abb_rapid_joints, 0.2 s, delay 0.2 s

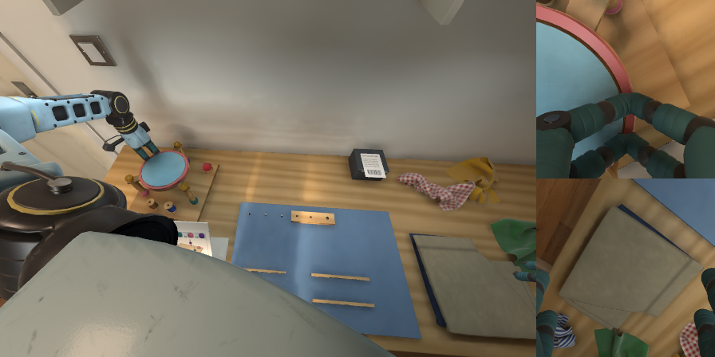R joints 56 95 -60 113 91 -85 -41, 378 -440 287, 0 0 -100, 50 87 1, 112, tips 19 -66 131, 19 66 131, -19 66 131, -19 -66 131. L joints 54 94 -86 77 101 -59 -122, 317 629 147, 0 0 -100, 19 98 0, 0, tips 18 6 128, 19 -1 126, -19 -3 127, -19 4 128. Torso joints 812. Base. Head 29 57. Camera 113 32 719, 47 26 -84, 48 -88 0
T_ROB_R: MoveAbsJ [55.8,94.7,-59.7,112.7,91.1,-85.2,-41.5], vmax, fine, tool0;
T_ROB_R: g_MoveTo 111.7;
T_ROB_R: Set_thumb [18.6,-65.9,131.1];
T_ROB_R: Set_index [18.6,65.7,131.2];
T_ROB_R: Set_middle [-18.6,65.7,131.2];
T_ROB_R: Set_ring [-18.6,-65.7,131.2];
T_ROB_L: MoveAbsJ [53.7,94.3,-86.1,76.8,101.2,-59.1,-121.7], vmax, fine, tool0;
T_ROB_L: g_MoveTo 0.0;
T_ROB_L: Set_thumb [18.3,6.1,128.0];
T_ROB_L: Set_index [18.6,-0.6,125.5];
T_ROB_L: Set_middle [-18.6,-2.7,126.8];
T_ROB_L: Set_ring [-18.6,4.4,128.0];
Set_torso [812.3];
Set_base [0.0,0.0,0.0];
Set_head [28.6,57.3];

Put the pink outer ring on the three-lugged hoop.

T_ROB_R: MoveAbsJ [55.9,94.6,-59.6,112.8,91.0,-85.4,-41.3], vmax, fine, tool0;
T_ROB_L: MoveAbsJ [53.8,94.7,-85.9,77.0,101.3,-59.4,-121.7], vmax, fine, tool0;
T_ROB_L: Set_thumb [18.2,9.6,130.3];
T_ROB_L: Set_index [18.6,-8.2,130.5];
T_ROB_L: Set_middle [-18.6,-8.5,130.4];
T_ROB_L: Set_ring [-18.6,7.8,130.3];
Set_base [0.0,-0.1,0.0];
Set_head [28.6,57.2];
